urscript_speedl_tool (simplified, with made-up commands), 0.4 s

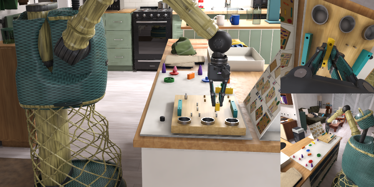R 294 461 1372, -1 100 0, -99 -1 13, 14. Base. Camera 562, -1 30 95, 100 2 0

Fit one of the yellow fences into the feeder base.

speedl(in_tool([0.001, 0.002, 0.005, 0.01, 0.00, 0.00]), a=5)
rq_move(254)
set_base([0.000, 0.000, 0.000])
